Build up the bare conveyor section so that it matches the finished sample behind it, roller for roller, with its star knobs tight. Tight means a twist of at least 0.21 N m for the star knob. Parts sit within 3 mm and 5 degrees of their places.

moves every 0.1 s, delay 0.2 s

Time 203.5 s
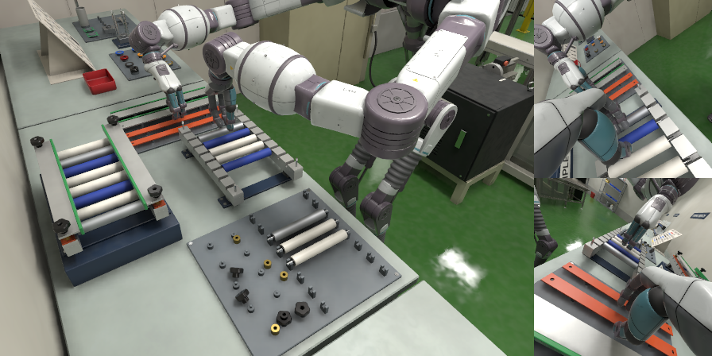C541 R418670526502600497554496416032t522532653i533584654m509585654e471620632 L469655482511598483554479419025t521465653i534420654m509419654e559600403

L530500452506500503500
L530500452506500503500
L531501451506500503500
L531501450506500503500e557501482
L530501451506500503500e555498485
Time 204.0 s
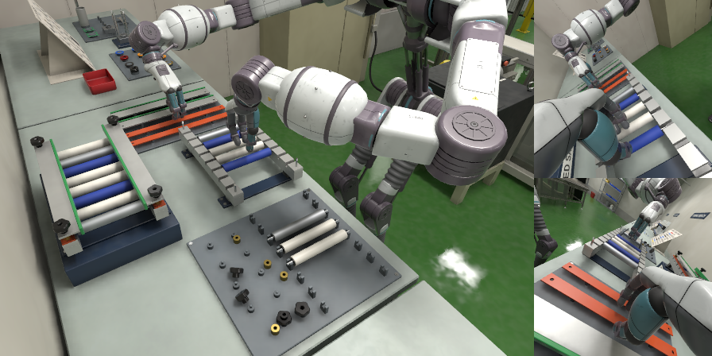C541 R418670527502600497554496416032t522532653i533584654m509585654e471620632 L484655457504600493556492417026t521466653i534418655m509419654e589603387

L530501452507500503500e553498489
L529500452507500503500e551498492
L530501452506500503500e549497494
L530501452506500503500e546497496
L530501451506500503500e544496498
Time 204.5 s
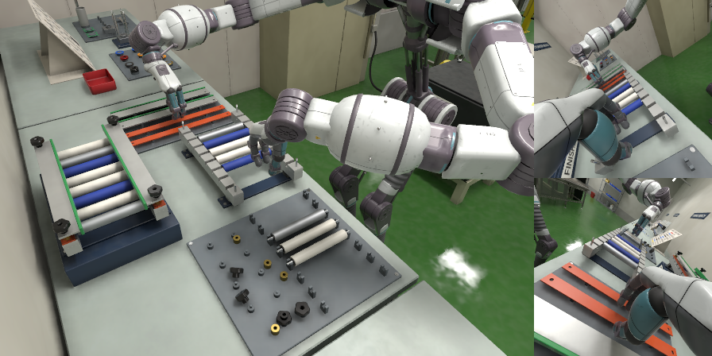C541 R418670526502600497554496416032t522532653i533584654m509585654e471620632 L500655433497600504556506417027t521466653i534418655m509419654e618603381

L530501451506500503500e540495500
L530501451506500503500e537494501
L530502452506500503500e533495502
L530502452506500503500e529495502
L530502452506500503500e525495502
